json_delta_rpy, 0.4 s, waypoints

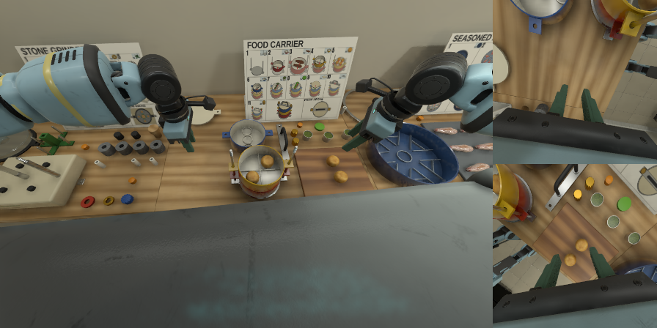R 422 -346 166, 12 16 -98, 80 -61 0, 55. L 470 133 147, 0 0 -100, -100 5 0, 27. Base. Head -6 60. Camera 149 -7 554, 49 -5 -87, -10 -99 0

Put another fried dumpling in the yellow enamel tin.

{"right": {"position": {"x": 0.4, "y": -24.3, "z": -50.7}, "rotation": {"roll": 0.1, "pitch": 0.0, "yaw": -8.0}}, "left": {"position": {"x": -0.1, "y": -0.2, "z": 0.0}}, "base": {"forward": 0.0, "left": 0.2, "turn_left": 0.0}, "head": {"pan": 0.1, "tilt": -0.1}}
